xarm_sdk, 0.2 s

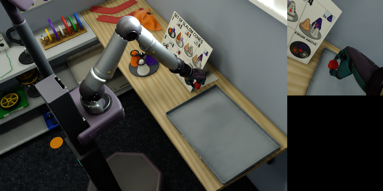R 559 -152 157, 0 0 -100, 96 -29 0, 20, tips 15 23 124, 15 70 125, 6 44 63, -10 42 56, -22 41 51. Base. Camera -191 -992 1434, 29 58 -76, 79 -60 -16
arm.set_servo_cartesian([558.8, -152.1, 157.5, 179.8, 0.2, 73.2])
arm.set_gripper_position(173)
arm.move_thumb(15.0, 22.7, 124.3)
arm.move_index(15.3, 70.1, 125.2)
arm.move_middle(6.3, 44.5, 62.8)
arm.move_ring(-10.4, 42.3, 56.1)
arm.move_little(-21.8, 41.5, 51.3)
base.move(0.0, 0.0, 0.0)

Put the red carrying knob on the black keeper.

arm.set_servo_cartesian([545.1, -98.6, 166.8, 179.9, 0.3, 73.6])
arm.set_gripper_position(41)
arm.move_thumb(16.2, 31.3, 122.2)
arm.move_index(16.3, 61.2, 123.5)
arm.move_middle(6.3, 44.0, 63.5)
arm.move_ring(-10.6, 42.6, 55.7)
arm.move_little(-21.2, 41.0, 51.7)
